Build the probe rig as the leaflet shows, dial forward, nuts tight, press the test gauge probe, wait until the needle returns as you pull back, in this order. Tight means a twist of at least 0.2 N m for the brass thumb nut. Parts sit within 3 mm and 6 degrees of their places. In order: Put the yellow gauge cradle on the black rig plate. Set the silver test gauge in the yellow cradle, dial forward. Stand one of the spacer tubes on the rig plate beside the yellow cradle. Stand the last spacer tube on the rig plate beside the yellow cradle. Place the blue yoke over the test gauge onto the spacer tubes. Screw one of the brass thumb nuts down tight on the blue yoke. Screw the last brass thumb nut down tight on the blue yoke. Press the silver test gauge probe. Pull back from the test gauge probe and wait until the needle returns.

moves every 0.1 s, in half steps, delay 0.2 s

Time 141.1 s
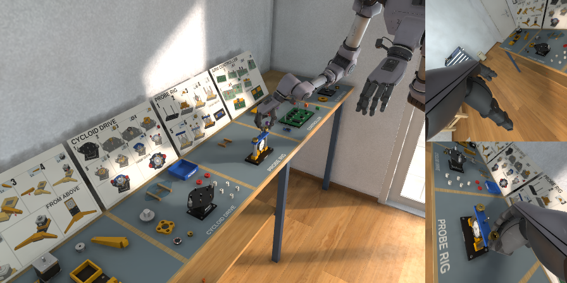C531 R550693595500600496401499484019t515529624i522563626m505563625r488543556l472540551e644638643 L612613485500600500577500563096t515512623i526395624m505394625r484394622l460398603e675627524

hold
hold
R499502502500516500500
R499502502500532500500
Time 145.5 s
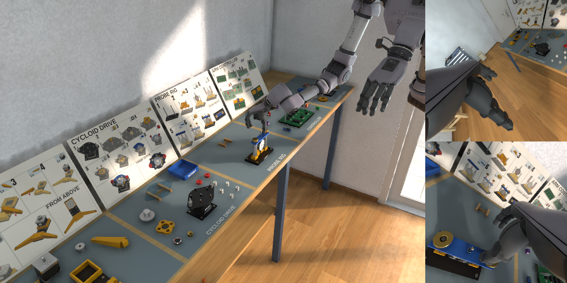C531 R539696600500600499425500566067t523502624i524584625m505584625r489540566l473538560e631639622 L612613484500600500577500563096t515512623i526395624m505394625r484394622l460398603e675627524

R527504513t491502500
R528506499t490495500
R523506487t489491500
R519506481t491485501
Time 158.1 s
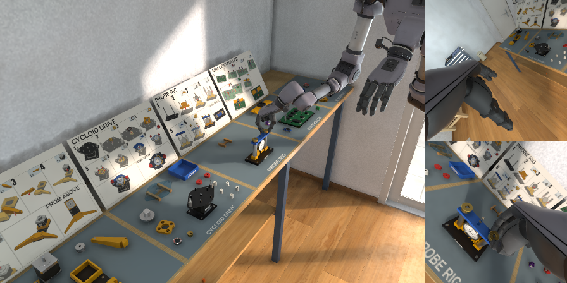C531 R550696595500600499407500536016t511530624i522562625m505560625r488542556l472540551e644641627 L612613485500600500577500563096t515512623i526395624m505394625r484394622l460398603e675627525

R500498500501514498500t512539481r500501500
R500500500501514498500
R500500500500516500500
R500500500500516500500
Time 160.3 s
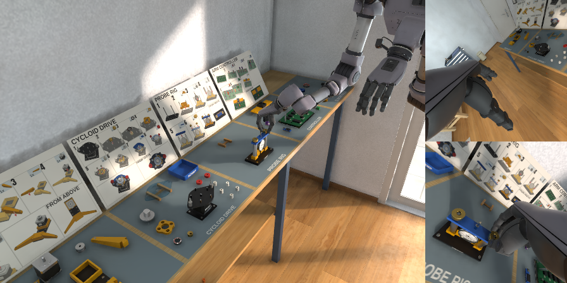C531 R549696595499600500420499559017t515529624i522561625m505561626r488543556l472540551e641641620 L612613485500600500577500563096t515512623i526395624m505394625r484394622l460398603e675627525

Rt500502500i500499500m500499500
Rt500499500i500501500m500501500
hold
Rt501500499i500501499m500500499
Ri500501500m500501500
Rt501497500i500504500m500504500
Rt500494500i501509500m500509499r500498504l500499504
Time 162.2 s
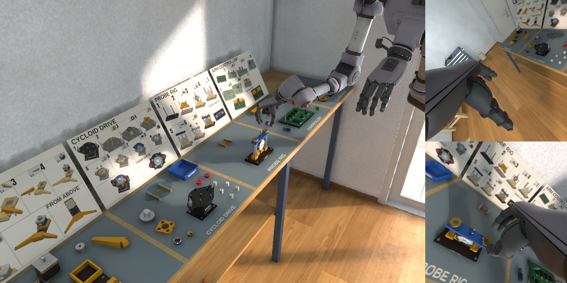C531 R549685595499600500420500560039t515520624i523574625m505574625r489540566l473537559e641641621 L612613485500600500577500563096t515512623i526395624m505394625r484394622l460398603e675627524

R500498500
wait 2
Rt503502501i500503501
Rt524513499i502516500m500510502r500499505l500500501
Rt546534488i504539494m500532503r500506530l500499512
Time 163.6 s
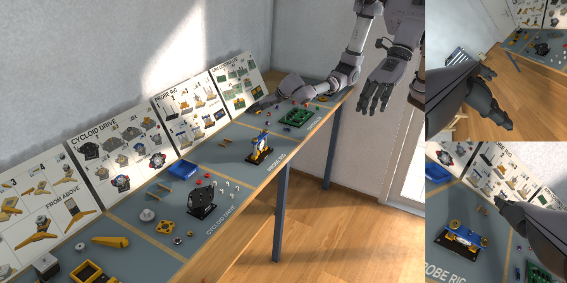C531 R549683595499600500420500560026t559599578i529636605m505644611r481637604l457618589e641641621 L612613485500600500577500563096t515512623i526395624m505394625r484394622l460398603e675627525

Rt471459503i493432508m500424455r507415462l516424484
Rt470462495i496462498r503452448l511442461
Rt480476493i499487497l504477464
Rt491490496m500498493r500499489
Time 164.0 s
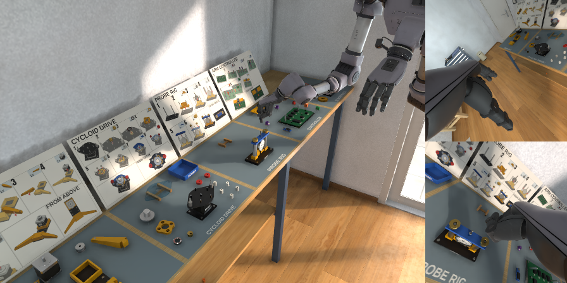C531 R550683595499600500420500560000t532556587i521553627m505544582r489541578l473541578e641641621 L612613485500600500577500563096t515512623i526395624m505394625r484394622l460398603e675627525

Rt497498497i500496499m500500495r500500496l500499494
R498496499500496500500t499499498m500500497l500500496
R494488494500488500500t499499498i500499500r500500499
R487484487500474500500
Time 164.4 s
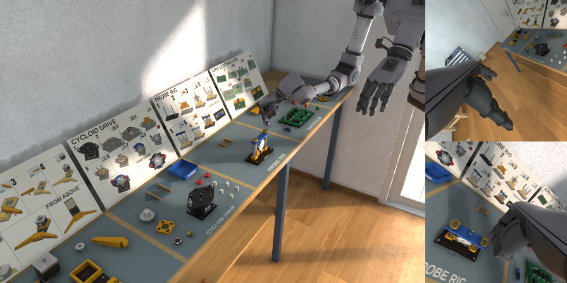C531 R549683595499600500419500559000t523544582i520548625m505543574r489540566l473537561e641641621 L612613485500600500577500563096t515512623i526395624m505394625r484394622l460398603e675627524

R482486477500456500500t498500499i500499500
R480494472501448498500t499500499
R479508474501448498500
R482518479500456500500
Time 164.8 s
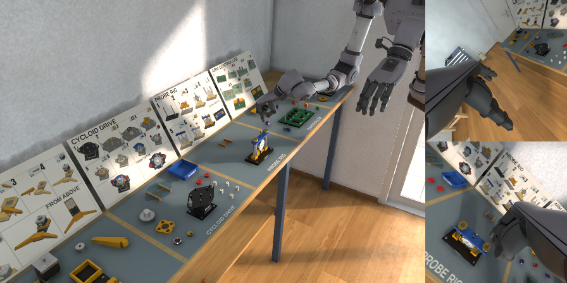C531 R546680591500600500408500538000t521544581i520547624m505543574r489540566l473537560e640641622 L612613485500600500577500563096t515512623i526395624m505394625r484394622l460398603e675627524

R491526489498474499500
R496524494497488501500
R499516497
R500510500500500500500
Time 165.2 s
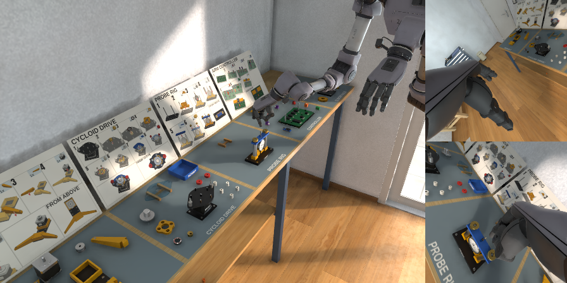C531 R543685587501600500401500512000t521544580i520547625m505543574r489540566l473537560e638640625 L612613485500600500577500563096t515512623i526395624m505394625r484394622l460398603e675627524

hold
R500500500
hold
hold
hold
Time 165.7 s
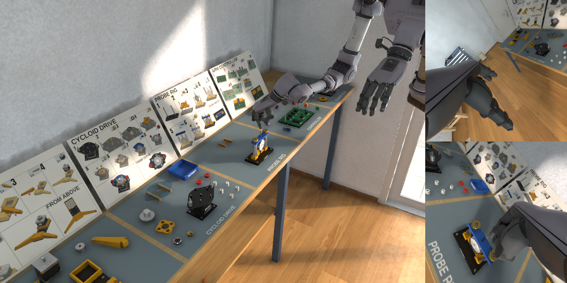C531 R543686587500600500401500511000t521544580i520547625m505543574r489540566l473537560e638640625 L612613485500600500577500563096t515512623i526395624m505394625r484394622l460398603e675627525

R500504500
R500510500500498500500
R500512500
R500514500
R500516500
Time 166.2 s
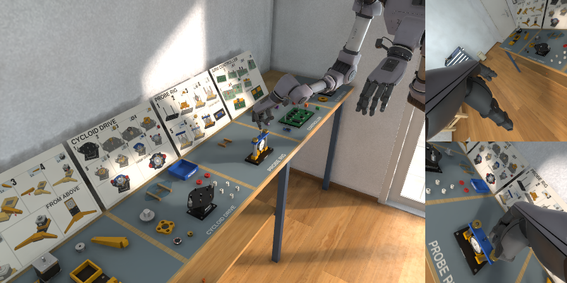C531 R543688587500600500401500510000t521544580i520547625m505543574r489540566l473537560e639640625 L612613485500600500577500563096t515512623i526395624m505394625r484394622l460398603e675627525

R500516500
R502514501
R502512501
hold
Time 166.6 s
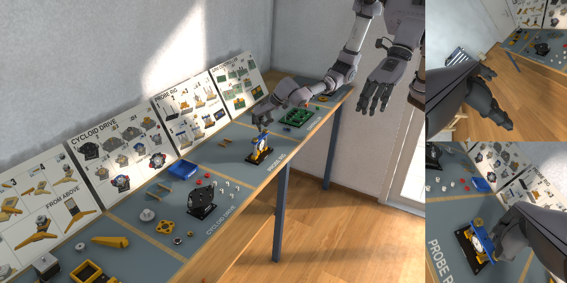C531 R543691587500600500401500510000t521544580i520547624m505543574r489540566l473537560e639640625 L612613485500600500577500563096t515512623i526395624m505394625r484394622l460398603e675627525

hold
Ri500499500
hold
Ri500501500
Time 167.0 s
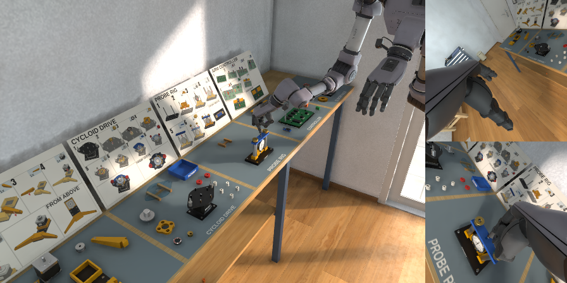C531 R543692587500600500401500510000t521544580i520547624m505543574r489540566l473537560e639640625 L612613485500600500577500563096t515512623i526395624m505394625r484394622l460398603e675627525

Ri500501500
Ri500502501
hold
hold
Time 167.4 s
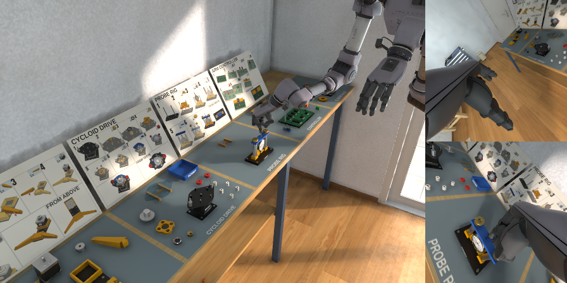C531 R543692587500600500401500510000t521544580i520545624m505543574r489540566l473537560e639640625 L612613485500600500577500563096t515512623i526395624m505394625r484394622l460398603e675627525

Ri500502501
Ri500502501
Ri500502501
hold
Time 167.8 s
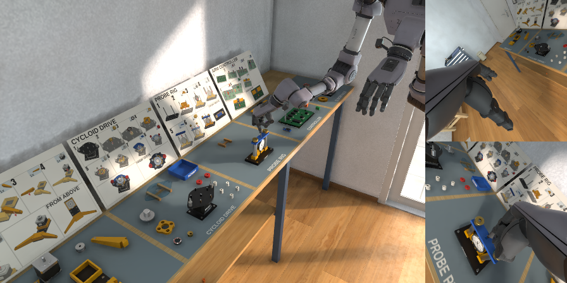C531 R543692587500600500401500510000t521544580i520547624m505543574r489540566l473537560e639640625 L612613485500600500577500563096t515512623i526395624m505394625r484394622l460398603e675627525

hold
R500498500
R500494500
R498490499
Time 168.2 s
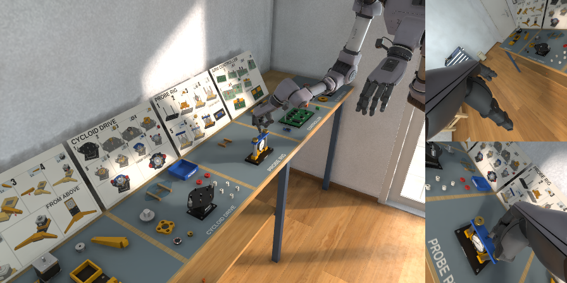C531 R543692587500600500401500510000t521544580i520547625m505543574r489540566l473537560e639640625 L612613485500600500577500563096t515512623i526395624m505394625r484394622l460398603e675627524

R498488499
R500486500
R502484501
R500472500
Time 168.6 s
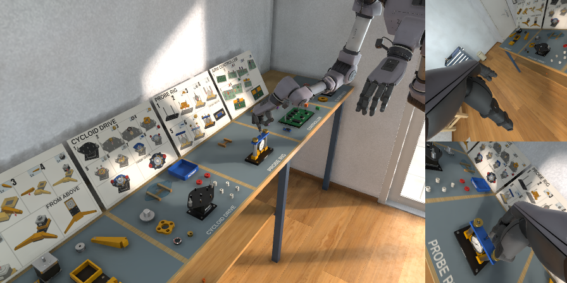C531 R543689587500600500401500510000t521544580i520548625m505543574r489540566l473537560e639640625 L612613485500600500577500563096t515512623i526395624m505394625r484394622l460398603e675627524

R498458499i500499500
R498442499
R500430500
R501428498
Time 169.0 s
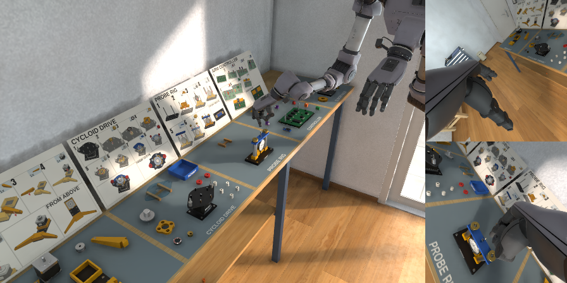C531 R543682587500600500401500510000t521544580i520548625m505543574r489540566l473537560e638640626 L612613485500600500577500563096t515512623i526395624m505394625r484394622l460398603e675627524

R501434498
R500450500
R499470502
R500486500
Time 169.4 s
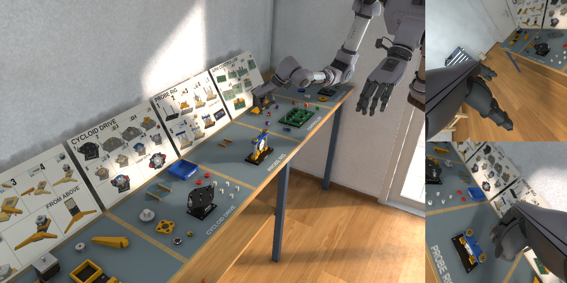C531 R543666587500600500401500510000t521544580i520546624m505543574r489540566l473537560e635640626 L612613485500600500577500563096t515512623i526395624m505394625r484394622l460398603e675627524

hold
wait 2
Rt500501502i500504501
Rt499499517i502518504m500501511r500499505l500500501
Rt496481538i503536505m500514534r500501524l501498514
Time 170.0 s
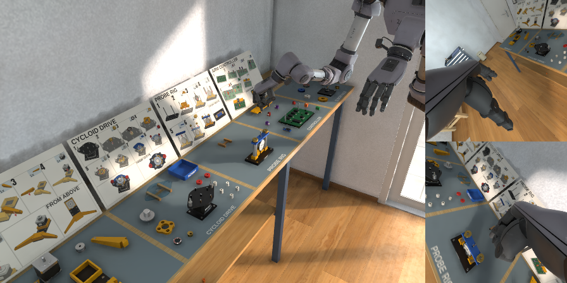C531 R543664587500600500401500510000t521544580i520546624m505543574r489540566l473537560e634639626 L612613485500600500577500563096t515512623i526395624m505394625r484394622l460398603e675627524

Rt495458540i504546502m500537546r499527550l499510538
Rt496449523i504540497m500557535r496554548l492543545
Ri503526495m500541515r495562526l487563526
Rt499483498m500523501r497533506l490547505
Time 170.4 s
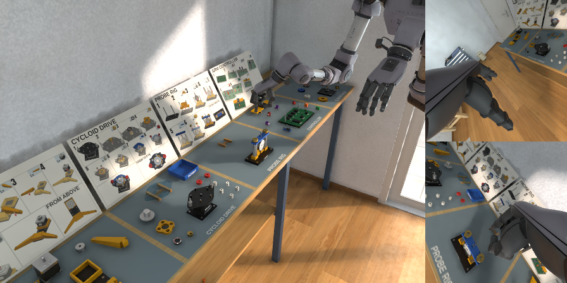C531 R543664587500600500401500510028t517526618i523580629m505558611r489543596l474536579e634639626 L612613485500600500577500563096t515512623i526395624m505394625r484394622l460398603e675627525

Rt499493498m500511499r499516498l495523494
Rr499507498l498508496
hold
hold
